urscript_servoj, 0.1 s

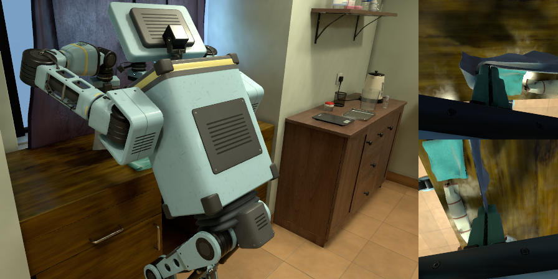R joints 143 28 -96 92 110 -92 -27, 518 -111 1033, 0 2 -100, 100 1 0, 2. L joints 145 25 -98 101 102 -82 62, 513 67 1026, 21 -5 -98, -22 -98 1, 2. Torso joints 365. Base. Camera -728 745 1399, 64 -69 -36, -72 -69 4
servoj([2.4874, 0.4803, -1.6779, 1.6062, 1.9266, -1.6123, -0.4634]) # right
rq_move(251) # right
servoj([2.5368, 0.4354, -1.7183, 1.7633, 1.7797, -1.4329, 1.0868]) # left
rq_move(250) # left
set_torso([0.365])
set_base([0.000, 0.000, 0.0000])

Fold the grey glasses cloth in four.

servoj([2.4925, 0.4892, -1.6861, 1.6040, 1.9199, -1.6357, -0.4705]) # right
rq_move(255) # right
servoj([2.5470, 0.4235, -1.7406, 1.7486, 1.7796, -1.4684, 1.2061]) # left
rq_move(247) # left
set_base([0.000, 0.000, -0.0001])
